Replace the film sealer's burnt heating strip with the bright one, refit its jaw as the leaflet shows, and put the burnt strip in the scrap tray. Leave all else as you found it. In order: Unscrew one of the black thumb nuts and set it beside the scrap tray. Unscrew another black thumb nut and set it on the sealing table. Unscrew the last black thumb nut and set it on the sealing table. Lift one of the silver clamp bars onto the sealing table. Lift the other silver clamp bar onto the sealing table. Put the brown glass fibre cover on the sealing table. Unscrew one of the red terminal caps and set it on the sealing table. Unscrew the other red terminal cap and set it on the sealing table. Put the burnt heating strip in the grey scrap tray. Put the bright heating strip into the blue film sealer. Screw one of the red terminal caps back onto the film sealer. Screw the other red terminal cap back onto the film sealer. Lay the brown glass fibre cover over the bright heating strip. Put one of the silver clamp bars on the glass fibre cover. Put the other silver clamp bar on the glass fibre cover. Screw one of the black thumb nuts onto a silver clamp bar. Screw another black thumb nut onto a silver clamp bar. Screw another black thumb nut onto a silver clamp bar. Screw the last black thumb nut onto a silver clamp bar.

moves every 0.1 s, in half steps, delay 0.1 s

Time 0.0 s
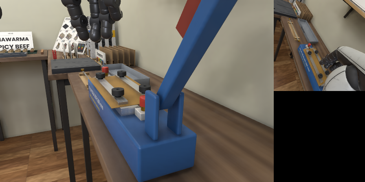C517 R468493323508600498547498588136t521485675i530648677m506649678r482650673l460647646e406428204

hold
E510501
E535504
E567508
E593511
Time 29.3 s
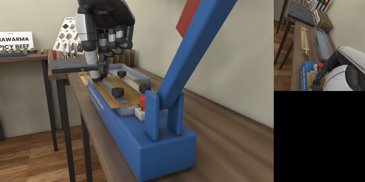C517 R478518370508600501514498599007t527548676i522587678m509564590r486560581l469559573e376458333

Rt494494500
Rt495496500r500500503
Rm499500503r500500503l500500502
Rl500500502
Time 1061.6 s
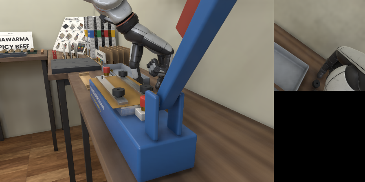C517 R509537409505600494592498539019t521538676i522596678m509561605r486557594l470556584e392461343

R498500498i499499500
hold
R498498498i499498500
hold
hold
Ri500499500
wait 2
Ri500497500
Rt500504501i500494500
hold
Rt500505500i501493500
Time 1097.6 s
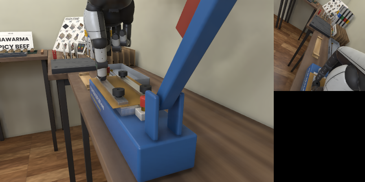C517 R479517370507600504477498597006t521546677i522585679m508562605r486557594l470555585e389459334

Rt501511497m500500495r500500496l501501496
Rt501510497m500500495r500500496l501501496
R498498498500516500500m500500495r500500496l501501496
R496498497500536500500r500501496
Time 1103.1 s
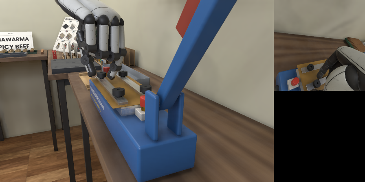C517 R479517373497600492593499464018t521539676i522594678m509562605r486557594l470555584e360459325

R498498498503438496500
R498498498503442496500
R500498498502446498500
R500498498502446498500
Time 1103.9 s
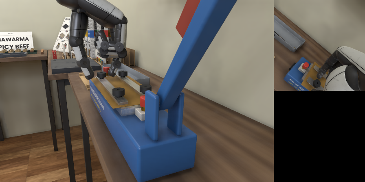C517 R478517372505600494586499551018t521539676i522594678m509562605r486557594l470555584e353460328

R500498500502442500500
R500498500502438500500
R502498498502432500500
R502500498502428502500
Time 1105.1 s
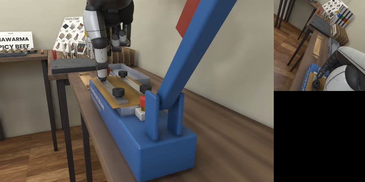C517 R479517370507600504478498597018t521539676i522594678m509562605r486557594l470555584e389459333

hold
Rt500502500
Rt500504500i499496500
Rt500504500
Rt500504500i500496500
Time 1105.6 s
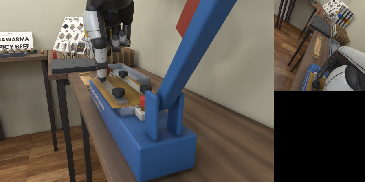C517 R478517369507600504477498597015t521541676i522594678m509562605r486557594l470555584e389459333

Rt500504500i501496500
Ri501496500
Rt500504500i500496500
Rt500504500i500496500
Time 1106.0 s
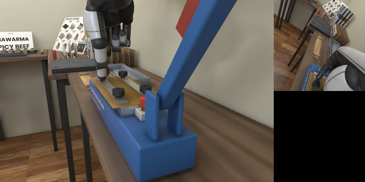C517 R478517369507600504477498597008t522546677i522588678m509562605r486557594l470555584e389459333

R500498500500502500500t500499500i500498500
R498498500500518500500t500503499i500497499m500500499r500500499
R498500498500538500500t501507498i501494498m500500496r500500496l501501497
R498498498500558500500t501510497i501491497m500499495l501501496
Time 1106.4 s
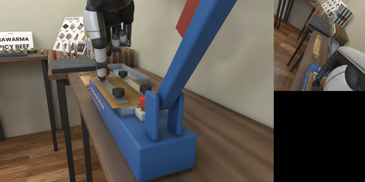C517 R478517370507600503482498598007t521546677i522586678m509562605r486557594l470555584e388459333

R498498498500574498500m500500495r500500496
R498498498500580498500t501509497i501491497m500500495r500500496l501501496
R498496500501578496500t501509498m500500496r500500496
R498498500501572496500m500500496r500501496l500501497
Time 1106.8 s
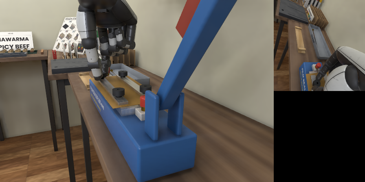C517 R478517370506600499532499595005t521548676i522586678m509562599r486557588l470557580e372458332

R498496500499566496500m500500496r500501496l500501497
R498498500499560496500m500500496r500501496l500501497
R498498500499556496500m500500496r500501496l500501497
R498498500498554498500m500500496l500501497
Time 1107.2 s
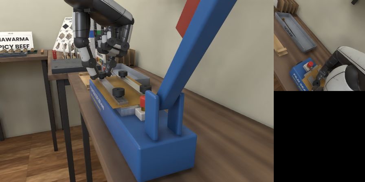C517 R478517371505600496574499568005t521548676i522586678m509563594r486558583l470558575e357459330

R498498500498554498500m500501497r499502498
R498498500498554498500
R498498500498552498500
R498498500498554498500
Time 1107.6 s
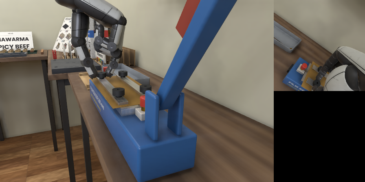C517 R478517372503600494595499532005t521548676i522586678m509563590r486560580l469559572e351460327

R498498500498556500500m500501499r500501499
R500498500498558500500
R500498500498566500500
R500498500498576500500
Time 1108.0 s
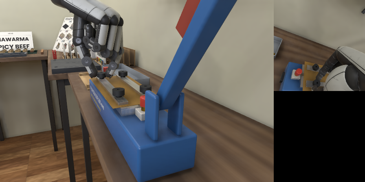C517 R478517373501600493600499492005t521549676i522587678m510564589r486561580l469559572e353460324

R500500500498584502500
R502500500498590502500
R502500500498592502500
R500500500497590504500
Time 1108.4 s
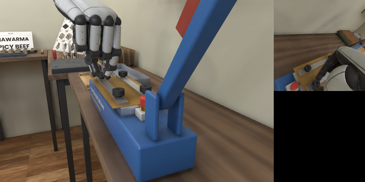C517 R480517373498600495576498435006t522548676i522586678m510565589r486561580l469559572e366458329

R500500500497580504500
R502500500497562504500
R500500500497536504500
hold
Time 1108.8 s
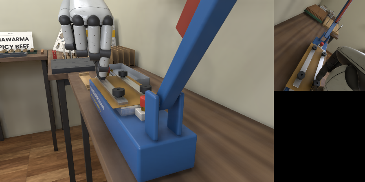C517 R481517373495600496533498406006t521548676i522586678m510565589r486561580l469559572e382459340

R500498498500502502500
hold
hold
hold
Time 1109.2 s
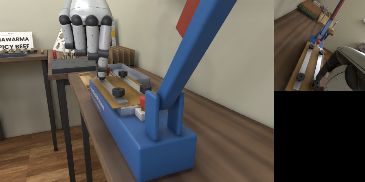C517 R481517373493600496523498403006t521548676i522586678m510565589r486561580l469559572e384459342

hold
R501498496
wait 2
Ri501492498
Rt501504499i501496499
Rt500499500i500501500
Rt500499500
Rt500499500i499502500
Rt500498500i499502500
Rt501497500i500504500
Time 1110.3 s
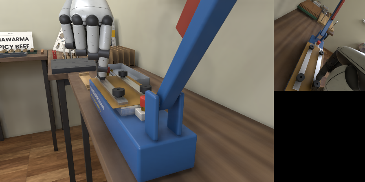C517 R481517373493600496523498403009t521545677i522587678m510564589r486561580l469559572e384459342

Rt501493500i500505500m500498507r500500504l501498505
Rt501495500m500497510r500498505l500498505
Rt500497500i499503500m500499505r500497510l501498508
Rm499497506
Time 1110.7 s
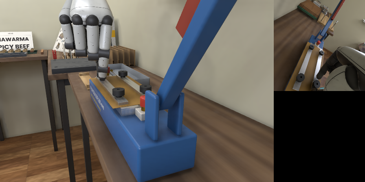C517 R481517373493600496523498403016t521540677i522592678m510563593r486560582l469558575e384459342

Rm499498505r500501505l500500504
R498498498m500499505r500500503l500500502
R498498498500486500500m500501503l500500502
R498498498500468500500r500499502
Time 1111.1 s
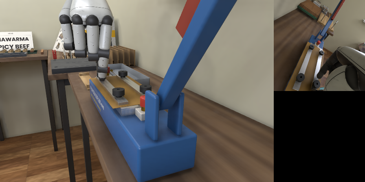C517 R481517373493600496523498403017t521539677i521595678m509559601r486558591l469557582e384459342

R498498498500444500500i500499500m500501502l501499502
R498498498502420500500m500501502
R496498499502410498500
R496498499503406496500m499501502
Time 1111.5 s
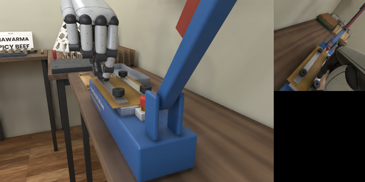C517 R481517373494600494559498419018t521539677i521595678m509560604r486557593l470556584e374458334

R496498499503410496500
R496496497503420496500
R498498498503426496500
R498498498503434496500
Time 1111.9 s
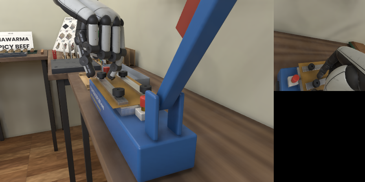C517 R479517373498600491596499473018t521539677i522594678m509561605r486557593l470555585e358459325

R498498500502440498500
R500498500502444498500
R500498498504446499500
R500496498504448499500
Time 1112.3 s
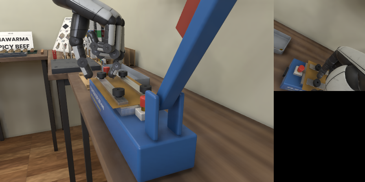C517 R478518373502600492598500519018t521539677i522594678m509561605r486557593l470555585e352460325

R500496498502448498500
R502498498502446498500
R502498498502446500500
R502498498502444500500
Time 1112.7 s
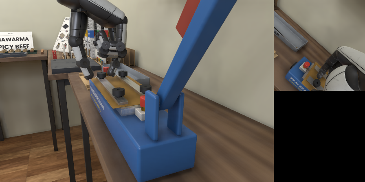C517 R477517372506600494583499556018t521539677i522594678m509561605r486557593l470555585e353460329

R502498500504442501500
R500500500504436503500
R500500500502432502500
R500500500500426502500
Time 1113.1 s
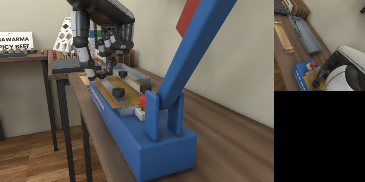C517 R477517371508600498551498586018t521539677i522594678m509561605r486557593l470555585e364458332

R500500500500420502500
R500500500501422504500
R502500500501438506500
R502500500501458504500
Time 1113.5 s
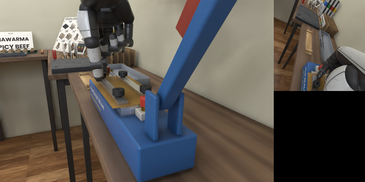C517 R478517369509600502496498600018t521539677i522594678m509561605r486557593l470555585e381458333

R500500500499482504500
hold
R498498500500500502500
hold
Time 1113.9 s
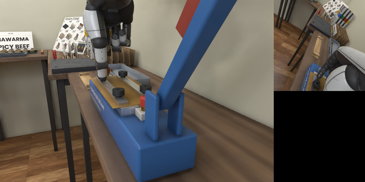C517 R479517369507600503477498597018t521539677i522595678m509561605r486557593l470555585e389459333

hold
hold
R498500500
hold
hold
R498500500
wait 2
Rt500503500i500498500
Rt500506500i500496500
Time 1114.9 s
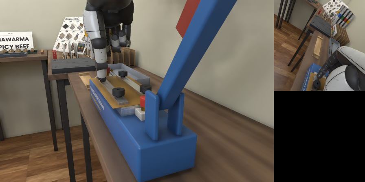C517 R478517369507600504477498597018t521539677i522595678m509561605r486557593l470555585e389459333

Ri500496500
Rt500505500i500495500
Rt500504500i500495500
Rt500504500i500495500
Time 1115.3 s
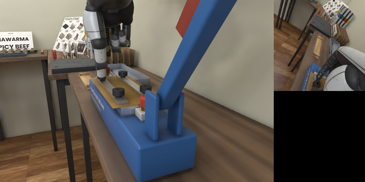C517 R478517369507600504477498597010t521545677i522591678m509561605r486557593l470555585e389459333

Rt500500499i500495500
Rt500501500i500499500
Rt500505499i500496499m500500499l500500499
Rt501510498i501493498m500500496r500500496l500500497
R498498500500502500500t501511497i501490497m500499495l501500496
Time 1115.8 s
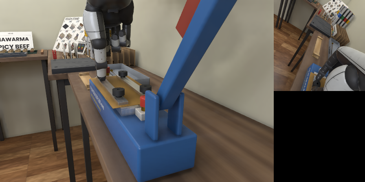C517 R478517369507600504477498597006t521546677i522586678m509561605r486557593l470555584e389459333

R498498500500518500500m500500495r500500496l501501496
R498498498500538500500t501511497i501490497m500500495r500500496l501501496
R498498498500558500500m500500496r500500496l501501497
R496498497500576498500m500500496r500501496l500501497
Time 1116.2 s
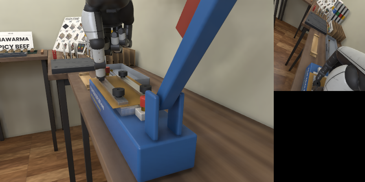C517 R478517370506600502491498600005t521548677i522586678m509562599r486557588l470556579e385459333

R496498497500580498500m500500496r500501496l500501497
R498498498501576496500m500500496r499501496l500501497
R498498500499572496500i502489497m500500496r499501496l500501497
R498498498499566496500m500500496
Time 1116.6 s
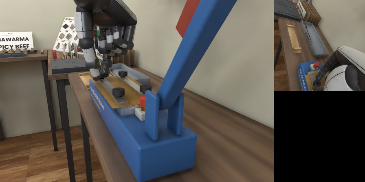C517 R478517371505600499545499589004t521548676i522586678m509562594r486558583l470558575e367458332

R498498498499562496500m500501497r500502498l500501498
R496500497498558498500
R496500497498556498500m500502498r500502499
R498500498498554498500
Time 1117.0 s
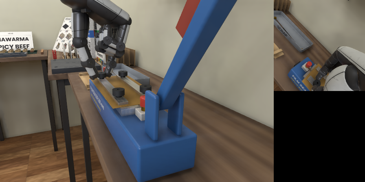C517 R477517372504600496581499559005t521549676i522587679m509563590r486560580l469559572e355459330

R498500498498554498500
R498500500498554498500
R498500500498554500500
R500500498498556500500
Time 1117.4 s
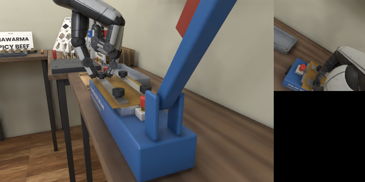C517 R478517372503600494597498523005t522549676i522587679m509564589r486561580l469559572e350460325

R500500498498558500500
R500500498498568500500
R500500498498576502500
R500500500498584502500
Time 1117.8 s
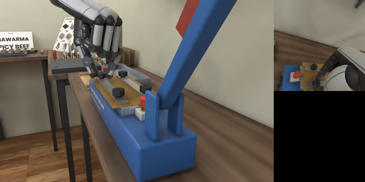C517 R478517373501600494597498477005t522549676i523586679m509564589r486561580l469559572e355460323

R500500500497588504500
R500502500497592504500
R500502500497592504500
R500502500497578504500
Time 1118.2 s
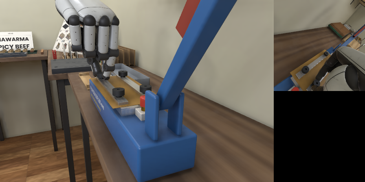C517 R480517373497600495563498422006t522548677i523586678m509564588r486561580l469559572e370458332

R500502500499558506500
R500500500499532506500
R500502500499512504500
hold
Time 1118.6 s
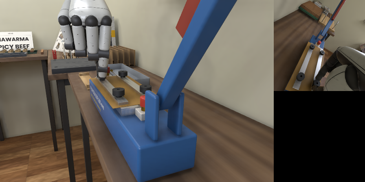C517 R481517373494600497523498403006t522548677i523586678m509564588r486561580l469559572e383459341

hold
Rt501506498i501494498
Rt500501500i500499500
Rt500499500i500501500
Rt500499500i500502500
Rt500498500i500502500
Rt500497500i499503500
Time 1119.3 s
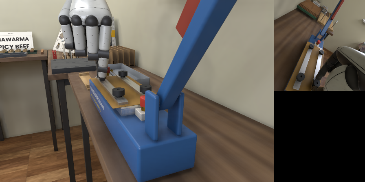C517 R481517373494600496523498403008t521546677i523587678m509564588r486561580l469559572e384459342

Rt500493500i499508500m500498504r500499502l501498503
Ri498509500m500500506r500499505l500498505
Rt500495500i498508500m500499511r500496507l501496506
Rm500500507r500498508l501498507
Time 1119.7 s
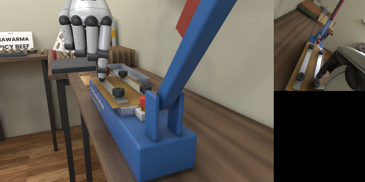C517 R481517373493600496523498403018t521540677i522594678m509563594r486559584l469557576e384459342

Rm500501505r500499506
R498500498m500500503r500501505l500501504
R499498496500492500500m499500503r500500503l500500502
R500498498500474500500i500499500m499500503r500500503l500500502
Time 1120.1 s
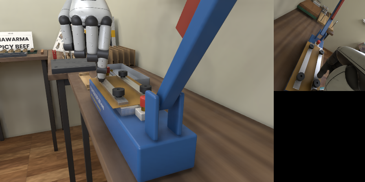C517 R481517373493600496523498403020t521538677i521597678m509563601r486558592l470556583e384459342

R500498498500454500500m500500503
R498500498502430500500i500498500
R498500498502412498500i500497500m500500502
R498500500502408498500m500500502
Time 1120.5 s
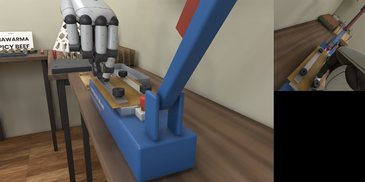C517 R480517373494600493560498420020t521538677i521596678m509562604r486557594l470555584e376458336

R498498500502410498500i500497500
R498496500503414496500
R498496500505420497500i500499500
R500496498505432497500
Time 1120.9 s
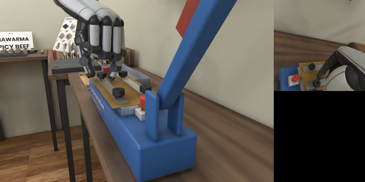C517 R479518373498600491597499475018t521538677i521594678m509562605r486557594l470555584e359459325

R500496498503440496500
R500496498503444496500t500501500
R500496498504446499500
R500496498504448499500
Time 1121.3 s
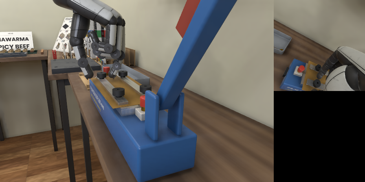C517 R478518373502600492598499520018t521539677i521594678m509562605r486557594l470555584e352460325

R500496498502448498500
R500496498502448498500
R500498500502446500500
R500500500502444500500
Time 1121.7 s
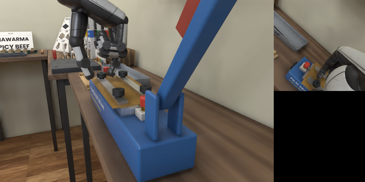C517 R477517372506600494582499557017t521539677i521594678m509562605r486557594l470555584e353460329

R500498500504442501500
R500498498504436501500
R502500498502432500500
R502500498502428502500
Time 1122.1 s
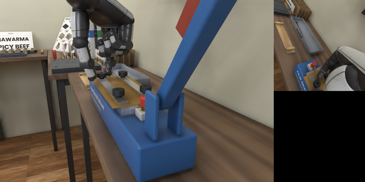C517 R477517371508600497554498584017t521539677i521594678m509562605r486557594l470555584e362458332

R502500500501422504500
R502500500499420504500
R502500500499432504500
R500500500501450504500
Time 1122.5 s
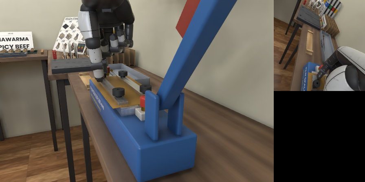C517 R478517370509600502494499600018t521539677i521594678m509562605r486557594l470555584e380458333

R498500500501474504500
hold
hold
hold
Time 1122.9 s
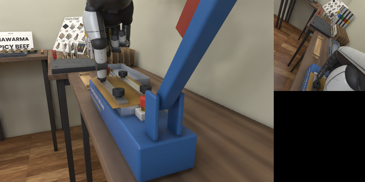C517 R478517369507600504477498597018t521539677i521594678m509562605r486557594l470555584e389459333

Rt500503500i500497500
Rt500505500i500495500
Rt500505500i500495500
Rt500504500i501493500
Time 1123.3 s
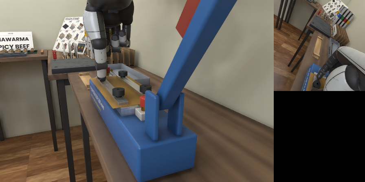C517 R478517370506600504477498597013t521543677i521592679m509562605r486557594l470555584e389459333

Rt500504500i501493500
Rt500504500i501494500
Rt500499500i501493500
Rt500503499i500495499r500500499
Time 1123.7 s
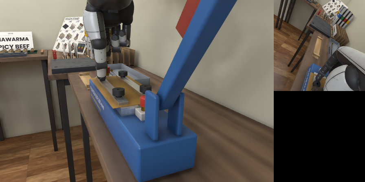C517 R478517370506600504477497597007t521546677i522586679m509562605r486557594l470555584e389459333

Rt501507498i501492497m500500497r500500497l501500498
Rt501512497i502490496m500499495r500500496l501501496
R500500498498504500500r500500496
R500500498498520500500t501510497m500500495r500500496l501501496
